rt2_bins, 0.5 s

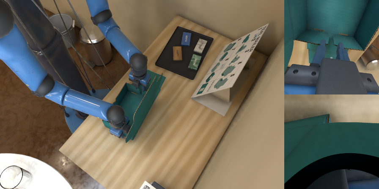R 376 -185 823, 1 -1 -100, -2 -100 1, 23. L 361 53 885, -2 1 -100, -100 1 2, 30. Base. Camera 667 -453 1912, -24 41 -88, 90 44 -4

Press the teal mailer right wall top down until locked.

0 129 127 129 128 128 128 255 128 128 128 128 128 128 174 128 128 128
